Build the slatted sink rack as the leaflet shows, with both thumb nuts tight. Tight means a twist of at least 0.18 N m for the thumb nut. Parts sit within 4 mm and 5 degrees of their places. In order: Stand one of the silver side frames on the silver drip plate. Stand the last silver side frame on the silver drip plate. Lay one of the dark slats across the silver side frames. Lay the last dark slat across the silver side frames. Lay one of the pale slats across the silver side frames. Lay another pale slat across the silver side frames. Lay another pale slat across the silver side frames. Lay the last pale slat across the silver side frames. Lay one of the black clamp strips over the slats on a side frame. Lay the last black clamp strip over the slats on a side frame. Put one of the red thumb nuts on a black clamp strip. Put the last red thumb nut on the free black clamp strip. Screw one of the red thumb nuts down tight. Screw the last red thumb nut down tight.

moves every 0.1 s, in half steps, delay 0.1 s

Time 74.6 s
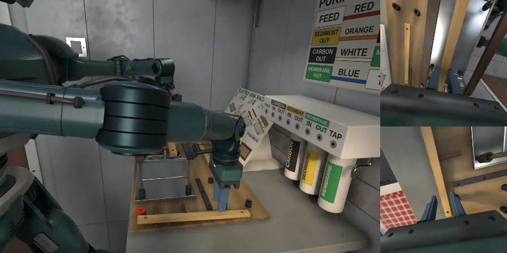C518 R522596377495600499482500598032e483518319 L481566446504600501402504482019e426516500

hold
L497500499
L495500498
L490502498
L492504497
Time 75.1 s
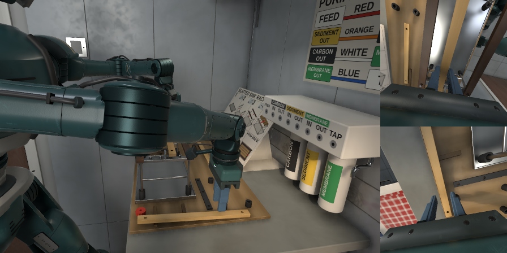C518 R522596377495600499482500598032e483518319 L480566446504600501402504482019e426516500

L496506497
L499510498
L500510500
L500510500
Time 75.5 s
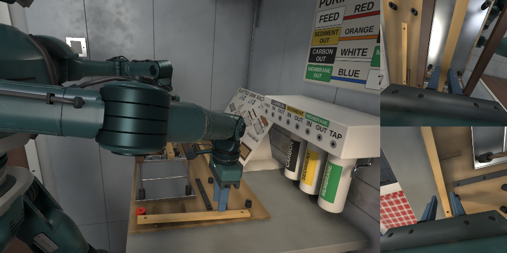C518 R522596377495600499482500598032e483518319 L479568446504600501402504482019e425517500

L500510500
L500508500
hold
hold
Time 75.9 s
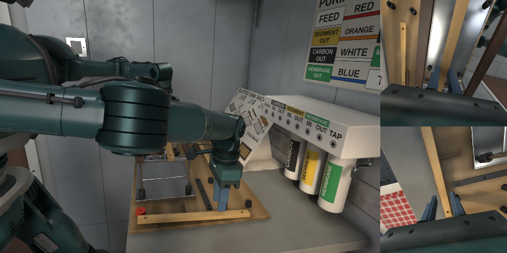C518 R522596377495600499482500598032e483518319 L479570446504600501402504482019e425517500

hold
L500502500500500500514
L500502500500500500511
hold
hold
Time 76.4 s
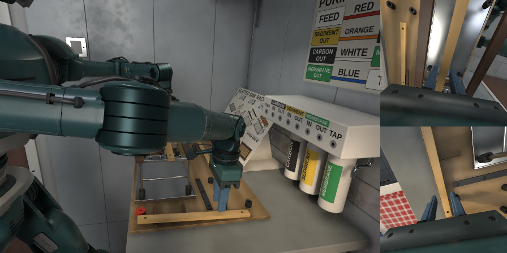C518 R522596377495600499482500598032e483518319 L479570446504600501402504482030e425518500

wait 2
R500502500
R499508498
R497512499
R497510499
R497510499
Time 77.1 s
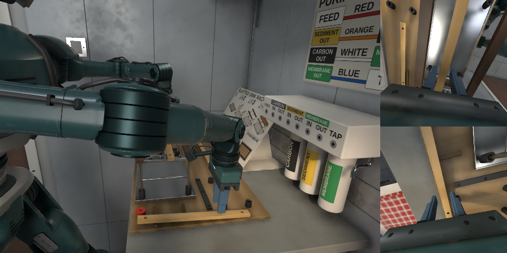C518 R522598377495600499482500598032e483519318 L479570446504600501402504482030e425518500

R497512499
R497512499
R500512500
R500510500
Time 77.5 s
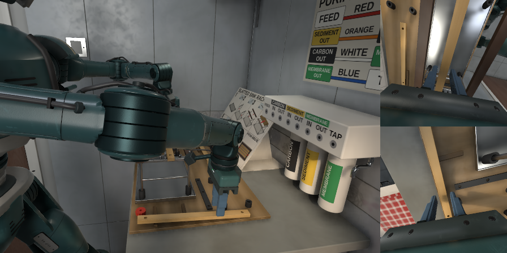C518 R521600376495600499482500598032e483520318 L479570446504600501402504482030e425518500

R500510500
R500510500
R500510500
R500510500
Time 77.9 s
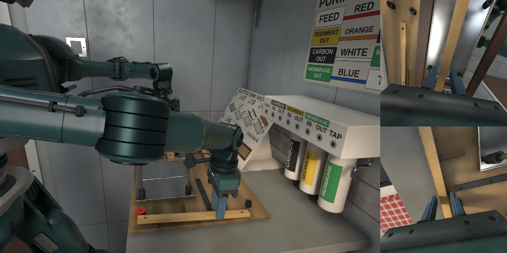C518 R521602376495600499482500598032e483522319 L479570446504600501402504482030e425518500

R500510500
R498510501
R498510501
R500510500
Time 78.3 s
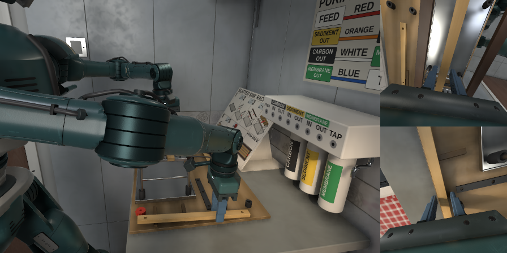C518 R521604376495600499482500598032e483523319 L479570446504600501402504482030e425518500

R500510500
R500510500
R500500500
hold
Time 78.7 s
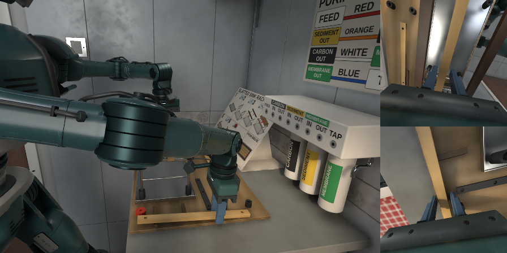C518 R521605376496600499482500598032e483524320 L479570446504600501402504482030e425518500

hold
hold
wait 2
R500492500
R500484500
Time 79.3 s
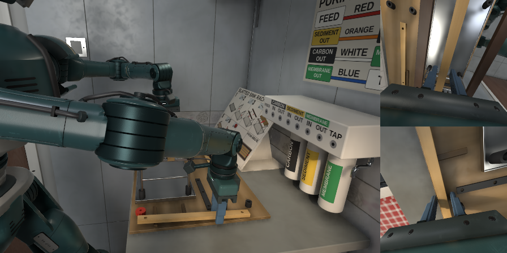C518 R521605376495600499482500598032e483524320 L479570446504600501402504482030e425518500

R500486500
R500496500500500500468
hold
hold
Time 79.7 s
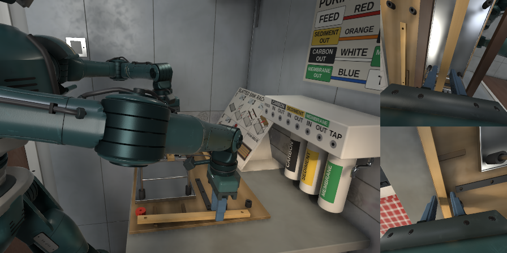C518 R521603376496600499482500598028e483522319 L479570446504600501402504482030e425518500

hold
hold
hold
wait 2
R500474500 L500476500
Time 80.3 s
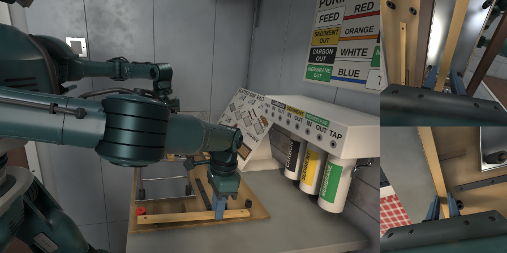C518 R521603376496600499482500598019e483522319 L479570446504600501402504482030e425518500

R500446500 L499454503500498500500
R496418502500504500500 L497450512500492500500
R493402503500506500500 L495458527500484500500
R489396510498512501500 L491474546500474500500
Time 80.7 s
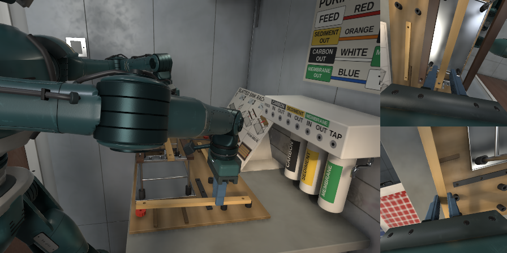C518 R521590377496600500484500599019e484516317 L479561448504600501403504478030e424515500

R486400516498520501500 L490486563500466500500
R481410525500526500500 L488496568500464500500
R476422529500530500500 L488500568500462500500
R473438531500534500500 L488502568500462500500
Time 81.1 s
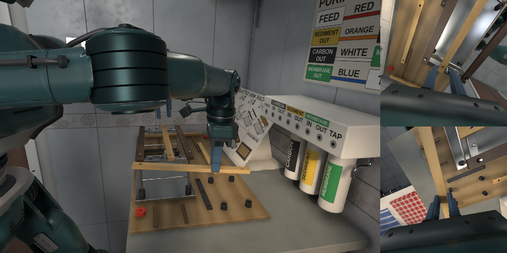C518 R518568381496600500501500600019e483504316 L476559461504600502411504454030e415514504

R475454532500536500500 L489504570500462500500
R475468532500538500500 L489508570500462500500
R474478533499538498500 L488510568500462500500
R475482532499536498500 L488514566502462499500
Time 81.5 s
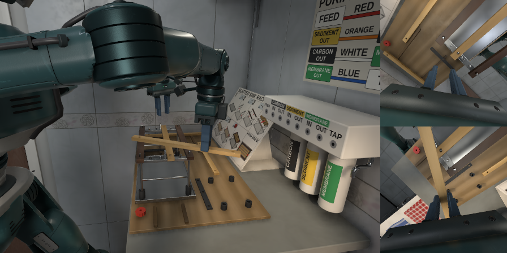C518 R511558389497600501532500595019e482497320 L474560478503600503431504428030e403513506

R475488532500536500500 L488516568502464499500
R475494532500536500500 L488522568500464500500
R475498532500536500500 L488524568500462500500
R475500532500536500500 L488528568500462500500
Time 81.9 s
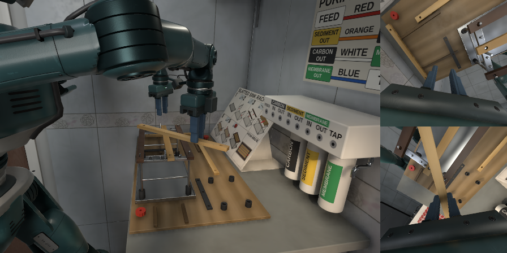C518 R506557396498600501557500582019e481495325 L471565493502600504455504411030e396512506

R474500533500536500500 L490532567500462500500
R475502532500536500500 L488538568502462499500
R475504532499536498500 L488544566502464499500
R475504532499538498500 L488552566500464500500
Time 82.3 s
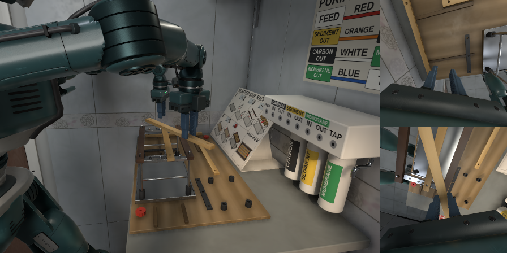C518 R500557404499600501578500563019e480494331 L469573508501600505482505402030e393512506

R475506532500538500500 L490558567500462500500
R475508532498536501500 L490564563500464500500
R475512530498536501500 L491566555502468499500
R475518530500536500500 L492562544502476499500
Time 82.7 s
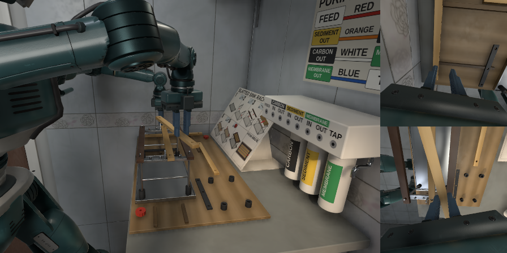C518 R495559411500600500592500538019e478494338 L467587522500600505509505401030e395514506

R476524529500534500500 L495552531500484500500
R482530522500524500500 L498530514500492500500
R491534513500514500500 L500508504
R496522506500508500500 L500498500502500499500
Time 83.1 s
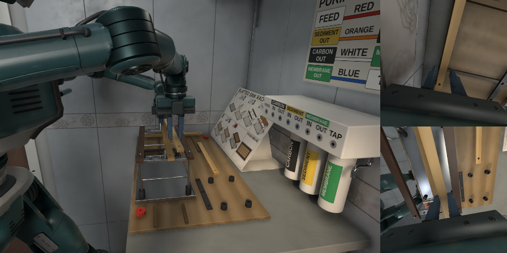C518 R491564415500600500598500521019e477495342 L466595526499600504517504402030e397516506

hold
hold
hold
R503500501
R504502505
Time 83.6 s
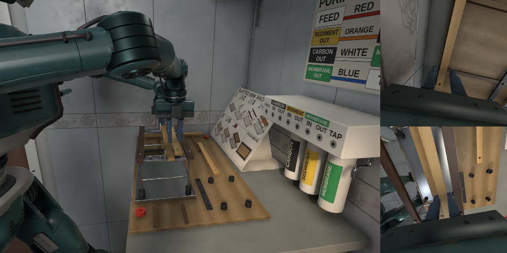C518 R491566416500600500598500519019e477497344 L466594526499600505517505402030e397515506

R505504506
R508504507500502500500
R504506505
R501508502
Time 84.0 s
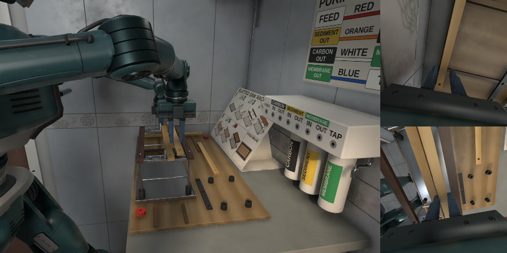C518 R492567417500600500598501518019e476498345 L466594526499600505517505402030e397515506

R500508500
R500508500
R500510500
R500508500
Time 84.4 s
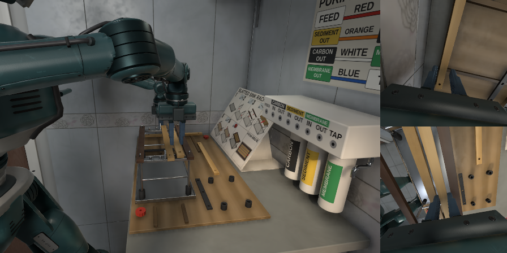C518 R492569417500600500598500518019e476499345 L466594526499600505517505402030e397515506

R500506500
R500500500
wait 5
R500500500500500500514
R500500500500500500511
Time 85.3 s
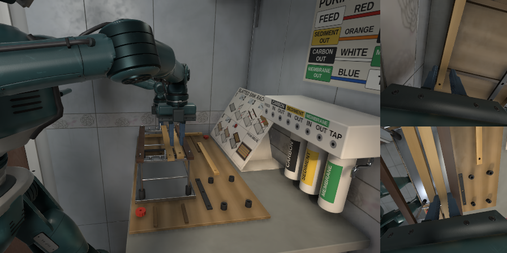C518 R492569417500600500598500518019e476499345 L466594526499600505517505402030e397515506

hold
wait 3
L500502500
L500506500
L502510499
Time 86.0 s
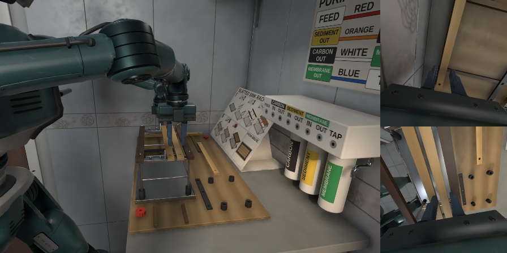C518 R492569417500600500598500518030e476499345 L466595526499600505517505402030e397516506

L502512499
L501512502
L501512502
L502510499500498500500
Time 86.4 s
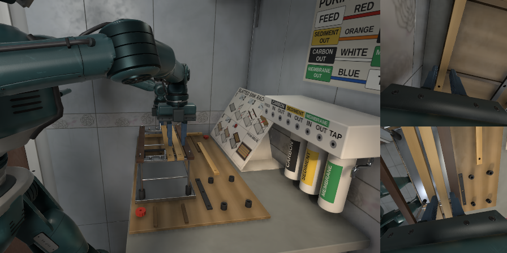C518 R492569417500600500598500518030e476499345 L466597526499600505517505402030e398516506

L502510499
L502512499
L500512500
L501510502
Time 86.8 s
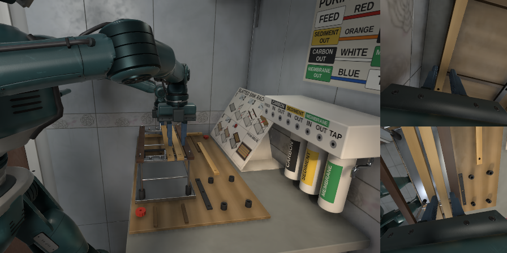C518 R492569417500600500598500518030e476499345 L467600526499600505518505402030e399517506

L501510502
L500510500
L498510501
L498510501
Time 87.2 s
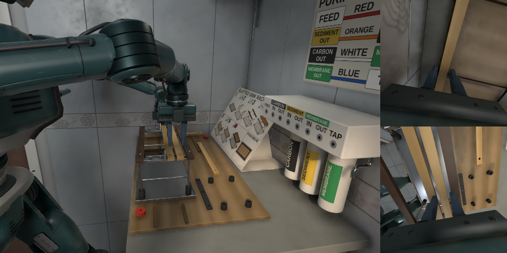C518 R492569417500600500598500518030e476499345 L467601526499600505518505402030e400518506

L500510500
L502510499
L502510499
L500508500
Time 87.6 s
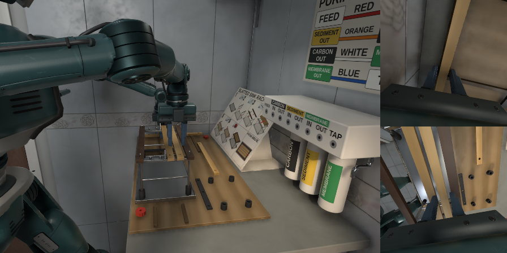C518 R492569417500600500598500518030e476499345 L467604526499600505518505402030e401519506

L498508501
L500500500
hold
hold
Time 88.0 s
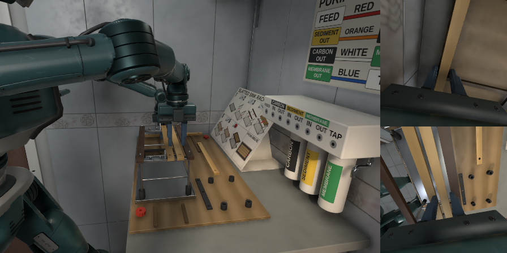C518 R492569417500600500598500518030e476499345 L467604526499600505518505402030e401519506

hold
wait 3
L498488501
L498478501
L500484500
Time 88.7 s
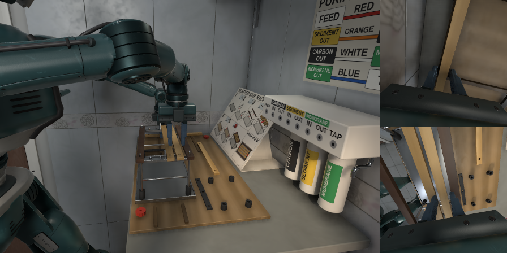C518 R492569417500600500598500518030e476499345 L466603526499600505518505402030e400518506

hold
hold
L500500500500500500470
hold
hold
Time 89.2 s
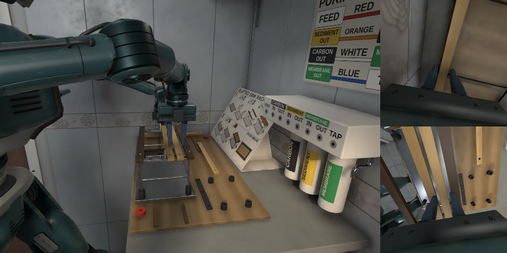C518 R492569417500600500598500518030e476499345 L466601526499600505518505402029e399518506

hold
hold
hold
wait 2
R500478500 L500474500
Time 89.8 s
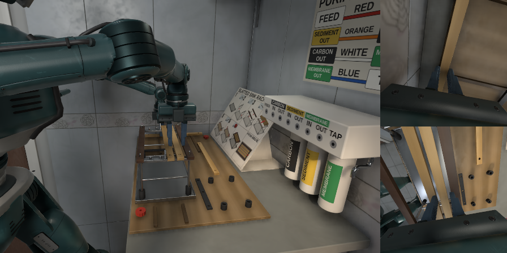C518 R492569417500600500598500518030e476499345 L466601526499600505518505402019e399518506

R500456496 L501446497
R503444483 L501426493500504500500
R509442469 L500418487500508500500
R516450450 L500420478500512500500
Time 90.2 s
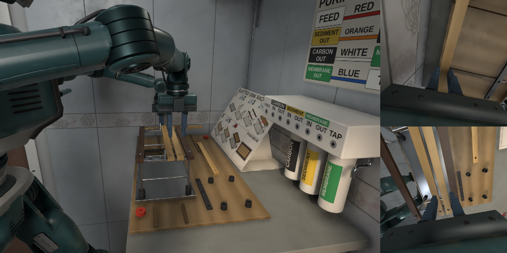C518 R493558414500600500598500518030e477493341 L467587525500600505515505401019e395514506

R520462432 L502426468500518500500
R526474416 L501432457500524500500
R529484408 L501438448499528503500
R530492406 L502448441499532503500
